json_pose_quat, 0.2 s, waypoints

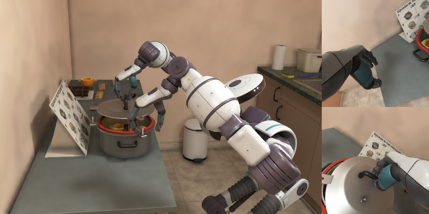R 632 -320 253, -1 -1 -100, 96 -29 0, 10, tips 22 43 153, 33 73 154, 10 73 155. L 701 117 278, 0 0 -100, -97 26 0, 55, tips 21 -20 153, 33 -96 154, 9 -96 154. Base. Camera 1144 1121 762, -41 -84 -34, -90 43 4
{"right": {"position": [0.632, -0.320, 0.253], "rotation": [0.003, 0.804, 0.594, -0.006], "gripper": 0.010, "thumb": [0.022, 0.043, 0.153], "index": [0.033, 0.073, 0.154], "middle": [0.010, 0.073, 0.155]}, "left": {"position": [0.701, 0.117, 0.278], "rotation": [0.001, 0.610, -0.793, -0.001], "gripper": 0.055, "thumb": [0.021, -0.020, 0.153], "index": [0.033, -0.096, 0.154], "middle": [0.009, -0.096, 0.154]}, "base": [0.000, 0.000, 0.000]}

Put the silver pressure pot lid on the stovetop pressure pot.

{"right": {"position": [0.644, -0.284, 0.253], "rotation": [0.002, 0.804, 0.594, -0.003], "gripper": 0.000, "thumb": [0.024, 0.074, 0.140], "index": [0.031, 0.059, 0.149], "middle": [0.008, 0.056, 0.146]}, "left": {"position": [0.700, 0.117, 0.278], "rotation": [0.001, 0.610, -0.793, 0.000], "gripper": 0.056}}
